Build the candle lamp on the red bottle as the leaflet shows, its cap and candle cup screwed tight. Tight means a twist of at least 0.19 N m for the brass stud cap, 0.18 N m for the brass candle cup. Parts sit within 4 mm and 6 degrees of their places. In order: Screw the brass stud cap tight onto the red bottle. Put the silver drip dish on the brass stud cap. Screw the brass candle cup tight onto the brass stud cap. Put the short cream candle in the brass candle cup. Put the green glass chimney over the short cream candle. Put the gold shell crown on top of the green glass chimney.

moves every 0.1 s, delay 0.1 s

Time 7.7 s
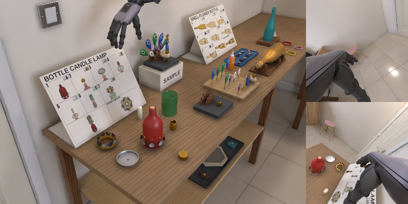C533 R477596508500600500435500424096t515488623i526605624m505606625r484606622l460602603e521529602 L592611326500600500565500576096t515512623i526395624m505394625r484394622l460398603e641560417

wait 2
Lr501511501l500502501
Lr504542494l505524507
Lr505562467l511553495
Lr503548448l512559467
Lr501519459l507535454
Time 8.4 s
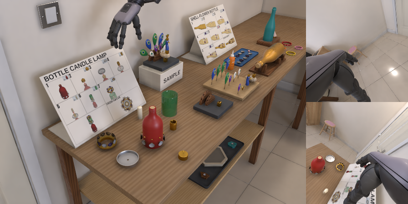C533 R477596508500600500435500424096t515488623i526605624m505606625r484606622l460602603e521529602 L592611326500600500565500576096t515512623i526395624m505394625r489452600l470442605e641560417

Lr500503479l501508468
Lr500500492l499498486
Ll500499494
R505502496499501499500 L504500497498498499500t500496501i500503501m500504500
R514504488497501497500 L511500493495494496500t500493501i499507501m500507500
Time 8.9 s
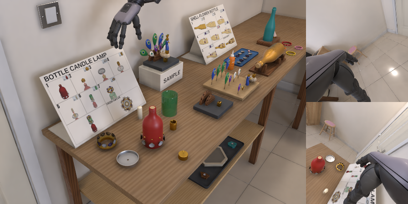C533 R477596508500600500435500424096t515488623i526605624m505606625r484606622l460602603e521529602 L592611326500600500565500576096t515512623i526395624m505394625r489460566l473462561e641560417

R524507480493502493500 L518499488492491494500t500491501i499510501m500510500
R527509477489503490500 L520498486489490493500t500490500i499510500m500510500
R528509476487504489500 L521496486487490492500t500490500i499509500m500510500
R529510476486504488500 L521494487486490492500t500490500i499509500m500510500
R529510476486504488500 L517490487484491493500i499510500m500511500
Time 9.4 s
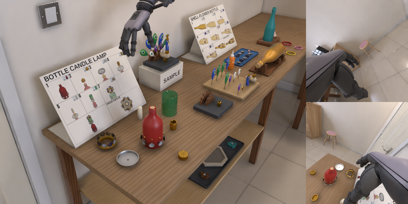C533 R491600496515597482431498428096t515488623i526605624m505606625r484606622l460602603e540549594 L602609318513598482552508585072t515497624i524410626m505409625r489460566l473462560e643562420

R529510476486504487500 L514488489483493493500t500494500i500503500m500505500
R530510476487504487500 L510486492483495493500t500495500i500503500m500504500
R530510476487504487500 L506484494482497493500t500499500i500500499m500501500
R530511476486504488500 L501484497482499493500t500495500i500504500m500504500r500500499l500500499
R529511476486504488500 L495484500482502494500t500499500i500501500m500501500r500500499l500501500
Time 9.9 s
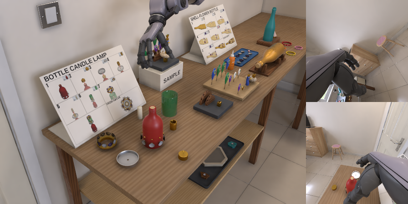C533 R508605481534583457425497434096t515488623i526605624m505606625r484606622l460602603e560560583 L609601312527585455545530584057t515490624i524417625m505418625r489460566l473462560e644565425

R529511476487505487500 L489486504482505494500t500496500i500502500m500502500l500501500
R530511476487505487500 L483488508483508494500t500501500i500499500m500499500r500500501
R530511476487504488500 L478498515487511495500t500501500i500499500l500499500
R530511476486504488500 L473510521492515496500
R527510478489503490500 L474524527498517497500
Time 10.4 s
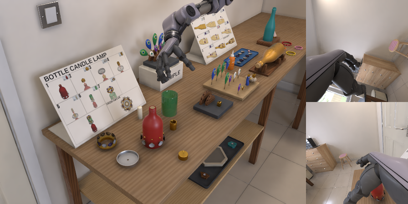C533 R524610467546560435419499441096t515488623i526605624m505606625r484606622l460602603e577565570 L600595316527566429559547566054t515488624i524418625m505419625r489460566l473462559e646568432

R524509481494502494500 L478533530504517500500
R517506486497500497500 L480538534507517501500i500501500
R507502494 L482537535508516502500
L483536538509516503500
L485535540509516503500
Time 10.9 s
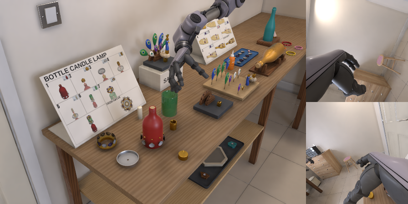C533 R533613459549550429418500443096t515488623i526605624m505606625r484606622l460602603e586565561 L588613333505571430577542549054t515488624i524419625m505419625r489460566l473462560e649571441

L487533541509515503500
L488531543509515503500
L489530545509515503500
L491528546510514504500
L492526548510514504500
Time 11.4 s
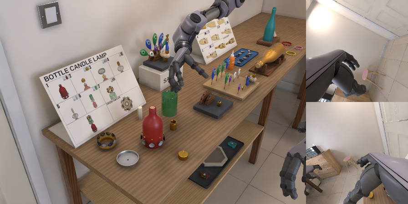C533 R533613459549550429418500443096t515488623i526605624m505606625r484606622l460602603e586565561 L581630357484581444586539533054t515488624i524419625m505419625r489460566l473462560e652572450

L494524549510514504500
L495522549510513503500
L495522549510513502500
L496522549509513499500
L498523548508513495500
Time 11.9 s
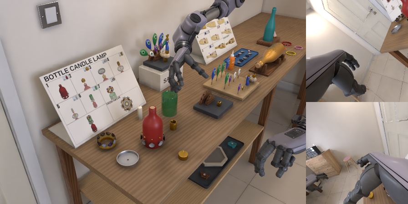C533 R533613459549550429418500443096t515488623i526605624m505606625r484606622l460602603e586565561 L577642384469588465591539518054t515488624i524419625m505419625r489460566l473462560e656573459

L502525547508513492500
L505526547509513490500
L508525546509512489500
L511525545509511489500
L514526545509510488500
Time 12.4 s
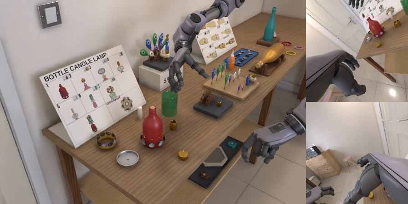C533 R533613459549550429418500443096t515488623i526605624m505606625r484606622l460602603e586565561 L580656410479597484598521500054t515488624i524419625m505419625r489460566l473462560e658573464

L517525543509509487500
L518521538508508488500
L517517531507507490500
L512511519504504493500
L505505508502502497500
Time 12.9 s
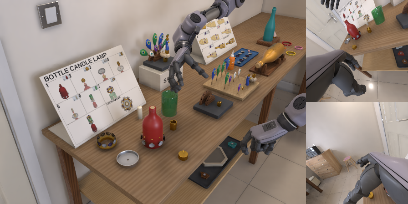C533 R533613459549550429418500443096t515488623i526605624m505606625r484606622l460602603e586565561 L590668431499600499599501487054t515488624i524419625m505419625r489460566l473462560e659572468

hold
hold
hold
B501500497
B503502489
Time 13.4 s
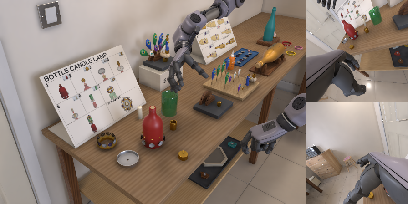C533 R533613459549550429418500443096t515488623i526605624m505606625r484606622l460602603e586565561 L590668432500600500599500486054t515488624i524419625m505419625r489460566l473462560e659572468

B505504477
B507505465
B510506455
L499500500 B513507445
R500500499 B515509437
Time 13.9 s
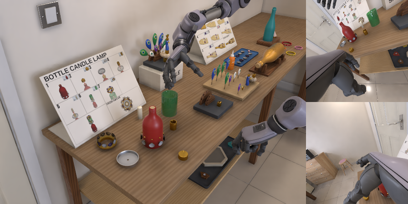C533 R527613464541550424412500453096t515488623i526605624m505606625r484606622l460602603e591565559 L581668430500600500597500475054t515488624i524419625m505419625r489460566l473462560e655572460

B516510431
B517510427
B518510423
B518510421
B518510422
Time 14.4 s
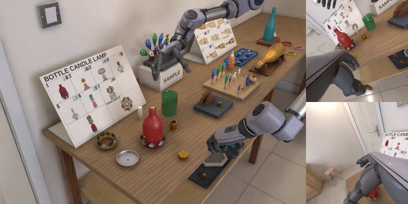C533 R516613477518550415402500479096t515488623i526605624m505606625r484606622l460602603e603565552 L558668430500600500586500450054t515488624i524419625m505419625r489460566l473462560e638572439

B517510425
B516510428
B515509434
B514508440
B512506450
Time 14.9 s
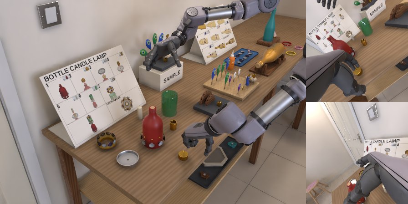C533 R509613493495550414400500506096t515488623i526605624m505606625r484606622l460602603e613565541 L537668436500600500570500428054t515488624i524419625m505419625r489460566l473462560e616572423

B509505459
B506504470
B504503482
B502502493
hold
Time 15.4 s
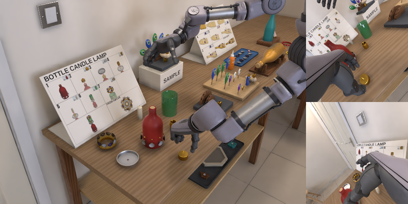C533 R507613500485550415402500518096t515488623i526605624m505606625r484606622l460602603e616565535 L528668441500600500561500421054t515488624i524419625m505419625r489460566l473462560e603572418

hold
hold
hold
hold
L498513501
L496525503t500498500i500502500m500502500
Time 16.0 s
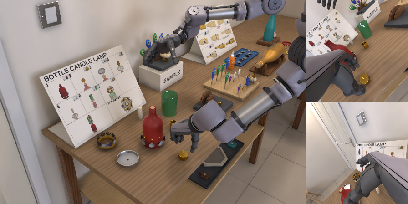C533 R507613500485550415402500517096t515488623i526605624m505606625r484606622l460602603e616565535 L528668440500600500561500421054t515488624i524419625m505419625r489460566l473462560e603572418

L496528503t500495500i500505500m500505500
L499525501t500491500i499508500m500508500
L501517500t500490500i499510500m500510500
Lt500489500i499511500m500511500
Lt500491500i499506500m500505500
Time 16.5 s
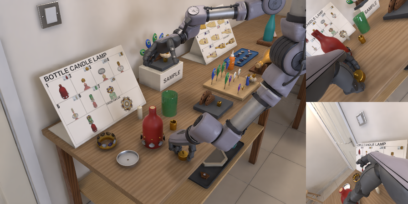C533 R507613500485550415402500518096t515488623i526605624m505606625r484606622l460602603e616565535 L527681441500600500561500421038t515480624i523427626m505427625r489460566l473462560e591574420

Lt500503500i500501500m500505500
Lt501495499i500505499m500503499r500500499l500500499
Lt501487497i499508498m500506498r500500497l500500497
R500502499 L501498499t501486497i500506498m500504498
R499510495 L500487500500499500500r500500497l500500498
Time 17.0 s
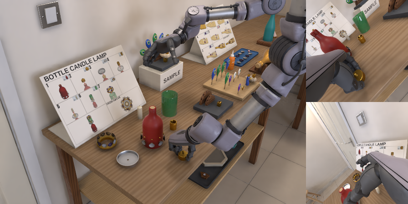C533 R507613500485550415402500517096t515488623i526605624m505606625r484606622l460602603e616565535 L527681441500600500561500421029t515477625i522432626m505433626r489460564l473462557e591574420

R498521491 L500474500500498500500i500506498r500500497l500500498
R497531486 L500461499500497500500m500505498r500500497l500500498
R496538483 L499454500500496500500t501487497i499508499m500506498r500500497l500500498
R495541482 L494451504500495500500t501485496i499509498m500507497r500499497l500499498
R495542482 L487452509501495500500t501484496r500499497l500499498
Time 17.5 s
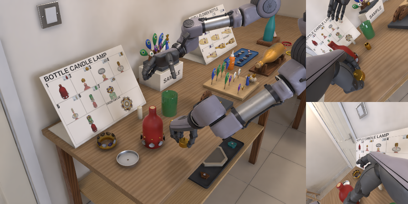C533 R505628493485550415402500517096t515488623i526605624m505606625r484606622l460602603e610568531 L527662441500600499565499424029t515476624i522432626m505433625r489460560l473462554e605572418

R495541483 L479458515501495500500l500499498
R496540483 L473462519501495500500r500499498l500499498
R496533486501501500500 L468467523501495500500
R497526488 L465471525500495500500
R498519485 L464474526500495500500
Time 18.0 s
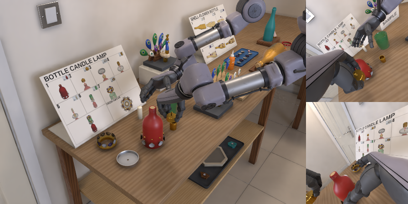C533 R503648484484550415402500518096t515488623i526605624m505606625r484606622l460602603e596572529 L514642451500600500572500431029t515476624i522432625m505433625r488458556l472460551e606572423

R497515482 L466477525500496500500
R496515476 L472486520500497500500
R495515474 L480497514
R496515472 L490501507
R496515473t500501501i500499501m500498500r500498500l500499501
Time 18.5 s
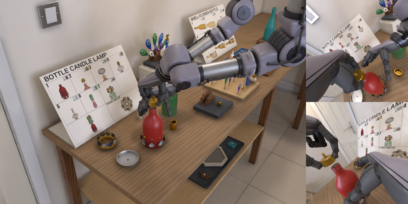C533 R501657472484550415402500519096t515488623i526605624m505606625r484606622l460602603e585573525 L499634462500600499576500435029t515476624i522432625m505433625r488458556l472460551e594573434

R496514478t500505501i500495501m500495500r500495500l501496502 L500500500
R497511483t500508501i499492501m500492500r501492500l501494503
R498506491t500510501i499492500m500490500r501491500l501493503
Rt500510500m500490500r501490500l501494503
Rt500510500i501508498m500489500r501490500l501494502
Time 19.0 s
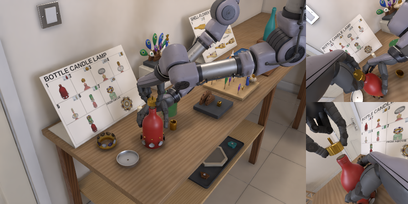C533 R499662463484550415402500519082t515498625i525594627m505596625r485596622l462595607e569572523 L499634462500600499576500435029t515476624i522432625m505433625r488458556l472460551e593573434

Rt500501500i501505499m500500501r500497500l501497501
Rt500512501i500495501m500498500
Rt501525500i499485502m500494500l500501500
Rt501531498i499484502m500491499r500498500
Ri499487501m500490499r500495500
